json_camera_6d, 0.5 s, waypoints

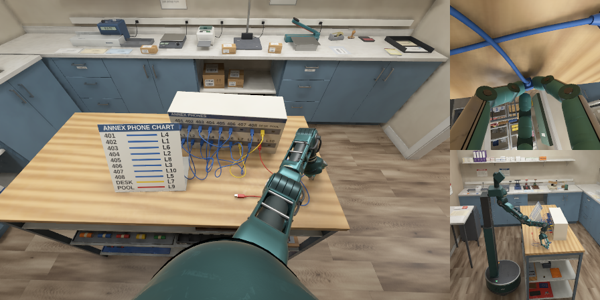R 405 92 795, 56 31 77, 25 -95 20, 12, tips 0 -7 152, 17 10 155, -14 8 153. Base. Head 0 50. Camera 693, 0 -64 -77
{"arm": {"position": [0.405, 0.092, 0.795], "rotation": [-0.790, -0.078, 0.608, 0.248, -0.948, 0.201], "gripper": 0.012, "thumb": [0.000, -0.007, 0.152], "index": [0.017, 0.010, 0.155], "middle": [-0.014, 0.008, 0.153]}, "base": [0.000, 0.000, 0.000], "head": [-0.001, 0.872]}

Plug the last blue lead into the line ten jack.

{"arm": {"position": [0.403, 0.072, 0.773], "rotation": [-0.803, -0.087, 0.589, 0.245, -0.950, 0.193], "gripper": 0.000, "thumb": [0.000, 0.003, 0.146], "index": [0.002, 0.002, 0.148], "middle": [-0.014, 0.008, 0.153]}, "base": [0.000, 0.000, 0.000], "head": [-0.001, 0.872]}
